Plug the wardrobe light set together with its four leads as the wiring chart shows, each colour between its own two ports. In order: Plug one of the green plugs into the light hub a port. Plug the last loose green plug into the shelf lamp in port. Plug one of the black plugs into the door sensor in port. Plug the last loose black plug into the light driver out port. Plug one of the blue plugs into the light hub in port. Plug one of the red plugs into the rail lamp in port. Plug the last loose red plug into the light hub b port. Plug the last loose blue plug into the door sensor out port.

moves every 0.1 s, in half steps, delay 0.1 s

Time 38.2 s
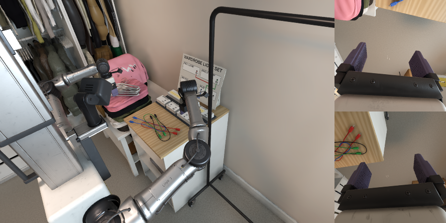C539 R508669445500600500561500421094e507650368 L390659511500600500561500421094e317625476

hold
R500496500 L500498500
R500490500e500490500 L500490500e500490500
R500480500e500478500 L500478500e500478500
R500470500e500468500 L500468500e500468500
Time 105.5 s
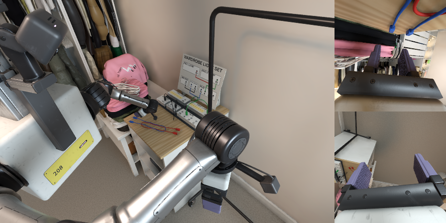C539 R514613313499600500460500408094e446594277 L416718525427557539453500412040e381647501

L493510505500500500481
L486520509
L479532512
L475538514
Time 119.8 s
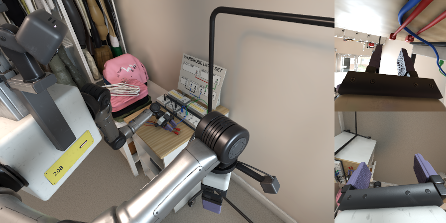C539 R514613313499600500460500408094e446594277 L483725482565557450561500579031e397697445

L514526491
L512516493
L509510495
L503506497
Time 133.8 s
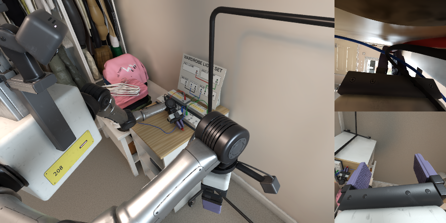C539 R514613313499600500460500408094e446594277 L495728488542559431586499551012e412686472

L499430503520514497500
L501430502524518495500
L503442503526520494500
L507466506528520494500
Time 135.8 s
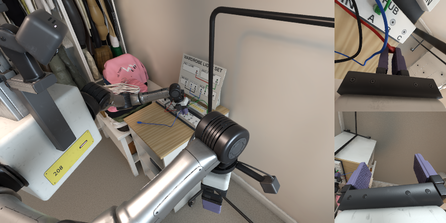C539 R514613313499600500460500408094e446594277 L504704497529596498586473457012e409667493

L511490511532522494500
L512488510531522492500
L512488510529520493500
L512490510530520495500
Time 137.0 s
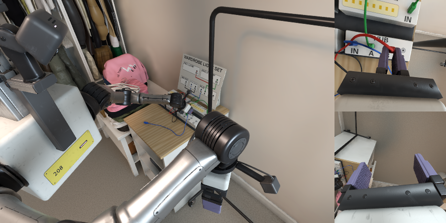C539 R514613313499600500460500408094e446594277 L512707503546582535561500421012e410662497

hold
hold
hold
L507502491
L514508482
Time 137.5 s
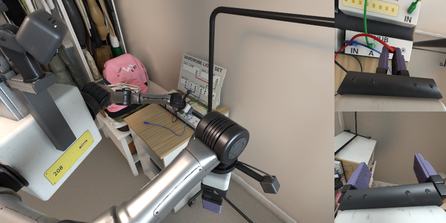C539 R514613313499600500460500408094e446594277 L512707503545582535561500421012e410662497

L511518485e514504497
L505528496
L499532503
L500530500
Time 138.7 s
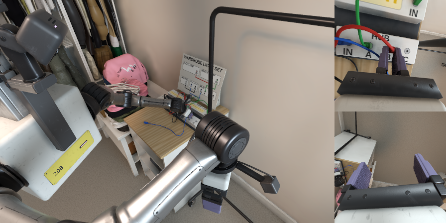C539 R514613313499600500460500408094e446594277 L511716503545582535561500421012e410664495

L500504500
L502506499
L501506502
L501506502
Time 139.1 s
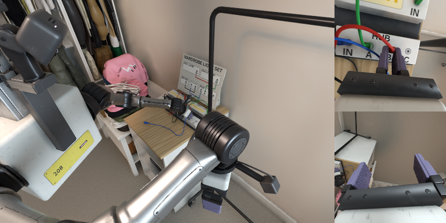C539 R514613313499600500460500408094e446594277 L511717503546582535561500421012e410665495

L503504501
L503504503
hold
L501504502
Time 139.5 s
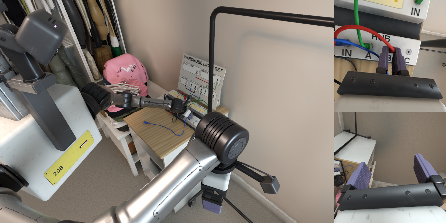C539 R514613313499600500460500408094e446594277 L512718504545582534561500421012e410665495

hold
hold
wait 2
L501508502
L501516502
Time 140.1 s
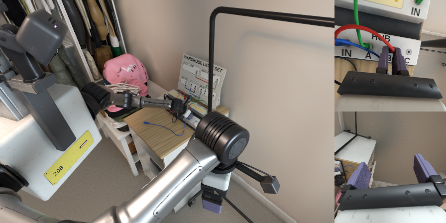C539 R514613313499600500460500408094e446594277 L512718503545582534561499421012e410665495

L501518502
L501520502
hold
hold
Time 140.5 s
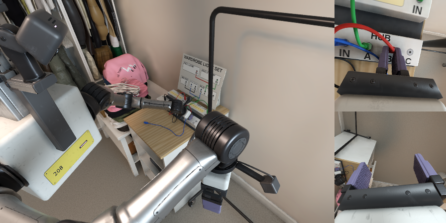C539 R514613313499600500460500408094e446594277 L512720503546582535561500421012e410666494

L501504502
L501498502
L503496501
hold
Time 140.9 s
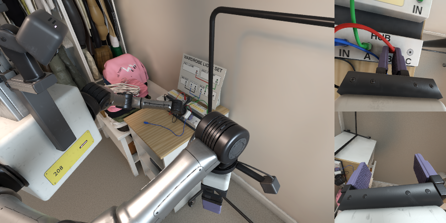C539 R514613313499600500460500408094e446594277 L512720503545582535561500421012e410666494

hold
L500496500500500500514
hold
hold
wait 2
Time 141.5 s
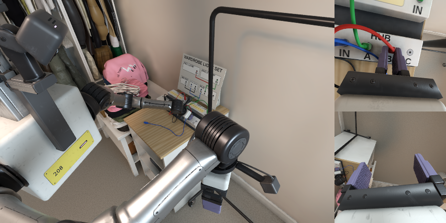C539 R514613313499600500460500408094e446594277 L512720503545582534561500421018e411666494

hold
L500502500
hold
hold
hold
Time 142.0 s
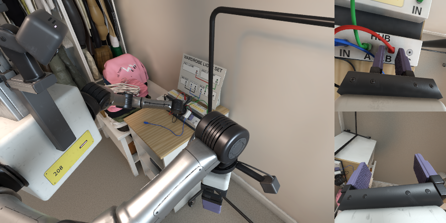C539 R514613313499600500460500408094e446594277 L512720503545582534561500421026e411666494

L492492497
L486482490
L473468480501502502500
L464454473500504506500e474472521
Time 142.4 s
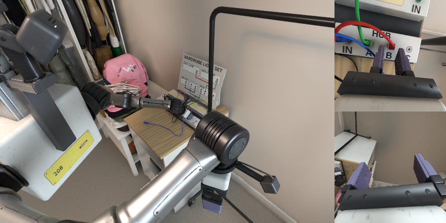C539 R514613313499600500460500408094e446594277 L510717502545582534561500421026e409665494

L460440474498508516500e479458529
L461436481496510523500e489452532
L457450489495514527500e493448533
L455468494497516531500
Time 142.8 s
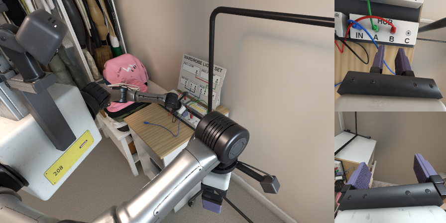C539 R514613313499600500460500408094e446594277 L501704497537588530555506417026e404658500

L454488503496516534500
L452502508494516534514
L448506509496516534500e494476511
L448506509496516534500e492496501
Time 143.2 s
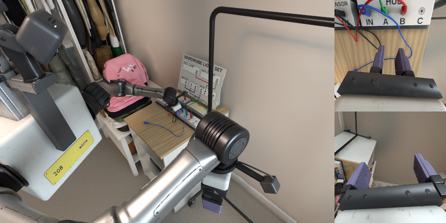C539 R514613313499600500460500408094e446594277 L490702498518595524542515410026e403649505

L450506508494516534500e492498501
L450504508495518536500e498490505
L451504512496518536500e501496502
L451504512496516534500e497500499
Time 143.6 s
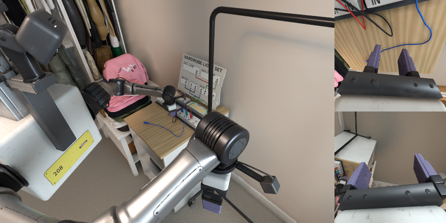C539 R514613313499600500460500408094e446594277 L479703500495598520525521405040e402647506

L450506508496516534500
L450504510496516534500
L451504512496516534500
L449504511496516534500
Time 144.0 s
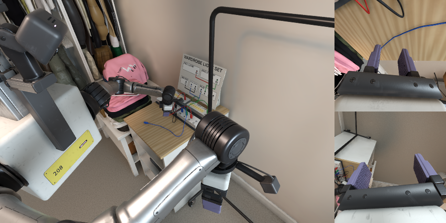C539 R514613313499600500460500408094e446594277 L469704502473595519508521403040e401645506

L449502511496516534500
L449500513496516534500
L452500514496518534500
L454500513496518534500
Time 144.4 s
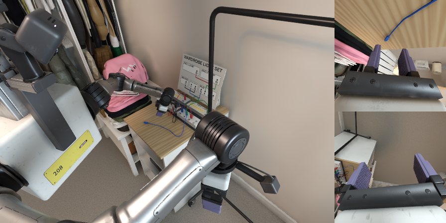C539 R514613313499600500460500408094e446594277 L457705505453586520491518402040e402640508

L451500512496516534500
L450502510496516534500
L453510512496516534500
L461522511497514531500e530486506
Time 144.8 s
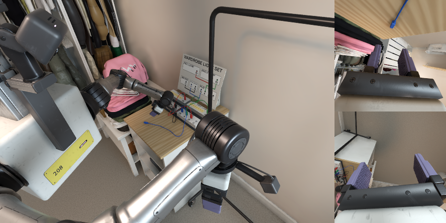C539 R514613313499600500460500408094e446594277 L447706507436572525475510404040e404636510

L471542509495514527500e546490504
L479556508496512523500e554506496
L487548505498508516500
L493532503499506509500
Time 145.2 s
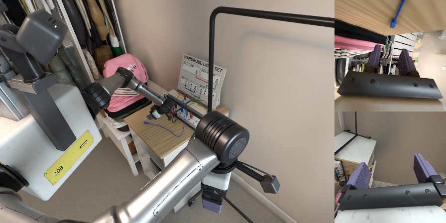C539 R514613313499600500460500408094e446594277 L441715509425559530464502407040e413635510

L496516501500502504500
L498506501
hold
hold
L493508503500500500481
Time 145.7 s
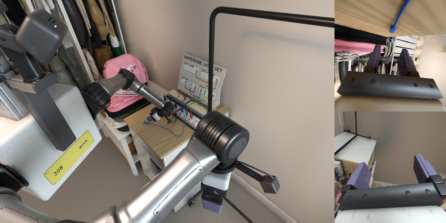C539 R514613313499600500460500408094e446594277 L440718509424557531463500407040e416637509

L484518504
L475530507
L473538513
L475538512
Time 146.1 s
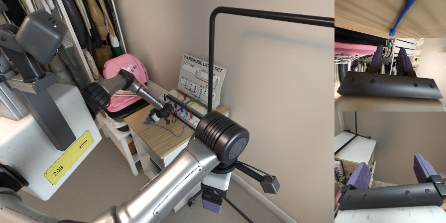C539 R514613313499600500460500408094e446594277 L437722510424557530463500407026e414639509

L478532509
L481522507
L487516505
L491512504
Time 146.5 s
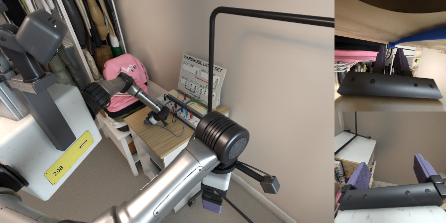C539 R514613313499600500460500408094e446594277 L432729513424557530463500407021e412642508

L492510501
hold
hold
L500502500500498500479
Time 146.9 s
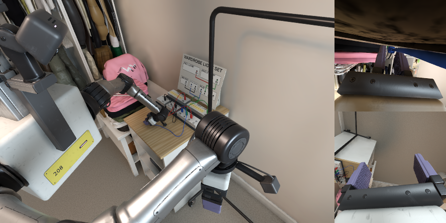C539 R514613313499600500460500408094e446594277 L430730513424557531463500407021e411643507

hold
hold
hold
hold
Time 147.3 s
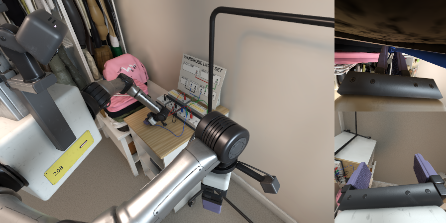C539 R514613313499600500460500408094e446594277 L430730513423557530464500407013e411643507

hold
hold
hold
L497486499500500496500
L497468499501496491500
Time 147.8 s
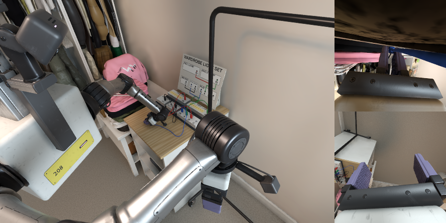C539 R514613313499600500460500408094e446594277 L430730513424557530464500407012e411643507

L498444501501492487500
L501428497502490482500e446450516
L507432502504488477500e417482502
L512446508505486473500e412510489
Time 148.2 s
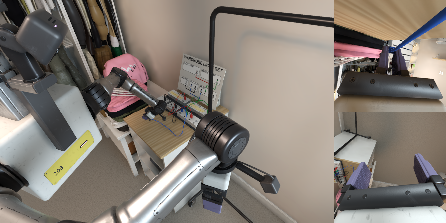C539 R514613313500600500460500408094e446594277 L431718513430566527469506405012e404634511

L521466516504484471500e434520484
L530482523505484468500e451526483
L533490526505484468500e460536479
L531492525505484468500e460544474
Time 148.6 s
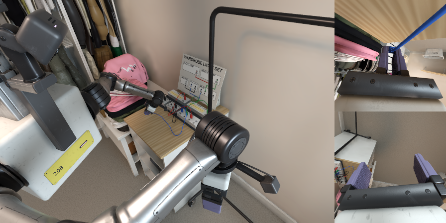C539 R514613313500600500460500408094e446594277 L436711517444580521483514402012e389637508

L532492526506484466500e463546471
L532490526506484466500e472534477
L533490524505484468500e479530478
L535488525504484466500e482546470
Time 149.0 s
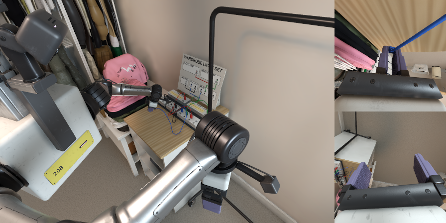C539 R514613313499600500460500408094e446594277 L443709522462591519500520402012e382646503

L533490526504484466500e487544471
L532490526504484466500
L534488528507484467500
L536488527507484467500
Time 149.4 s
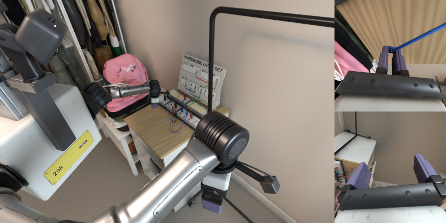C539 R514613313499600500460500408094e446594277 L450706528484597518517521404012e379654497

L535488523504484466500
L533488524504484466500
L533488526504484466500
L533486526506482466500
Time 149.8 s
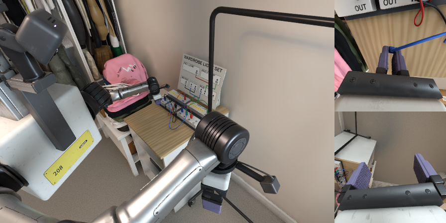C539 R514613313499600500460500408094e446594277 L457704533506598521534518408012e379659494

L535486525506482466500
L533486526504484466500
L533490526505484468500
L531496525505484468500
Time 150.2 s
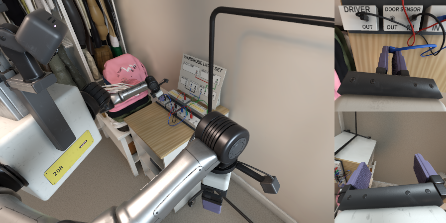C539 R514613313499600500460500408094e446594277 L465701539527593527549511413012e380665490

L528512522505486468500
L524528519505488473500
L518532513503490480500
L511526506501492487500
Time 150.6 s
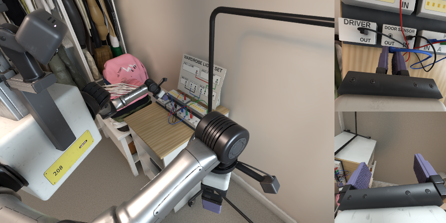C539 R514613313499600500460500408094e446594277 L471704544543584533559502419012e383672484

L505514502
hold
hold
L500500500
hold
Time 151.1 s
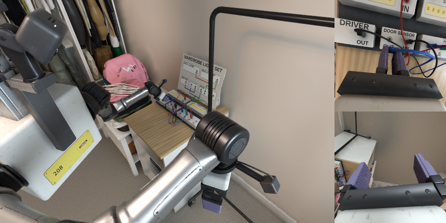C539 R514613313499600500460500408094e446594277 L472707544545582534561500421012e384675481

L501504502
L501508504502500499500
L501520502
L500532500
L500536500
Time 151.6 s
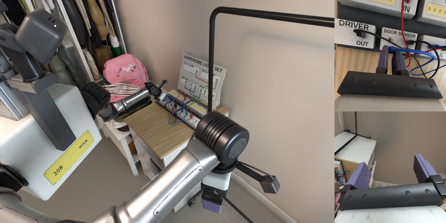C539 R514613313499600500460500408094e446594277 L472709545545582535561500421012e384675481

L502534499
L501524497
L500514500
L504506505
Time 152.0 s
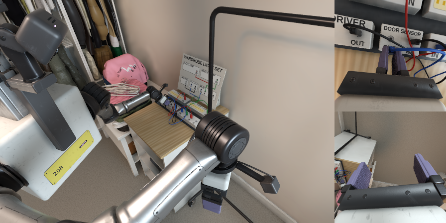C539 R514613313499600500460500408094e446594277 L472716544545582535561500421012e385677479

L512500508
L515498511
L515500511
L514502510
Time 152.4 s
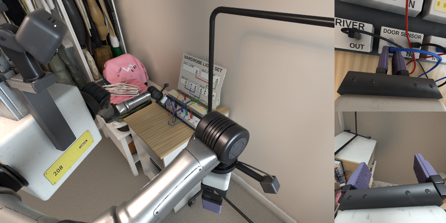C539 R514613313499600500460500408094e446594277 L474717546545582535561500421012e388677480

L514502510
hold
L503502503
L500506500
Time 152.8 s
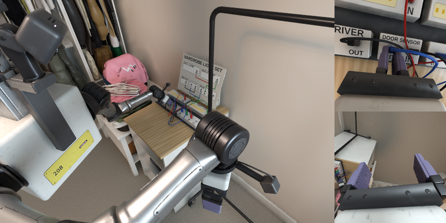C539 R514613313499600500460500408094e446594277 L477717548545582535561500421012e391676482

L500506500
L501504502
L503506501
hold
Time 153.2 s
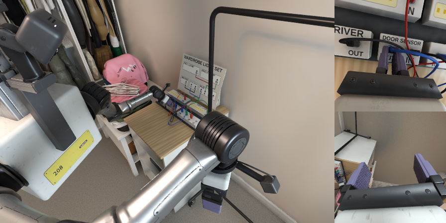C539 R514613313499600500460500408094e446594277 L477718548545582535561500421012e391677482

L503504503
L503506501
hold
L502506499
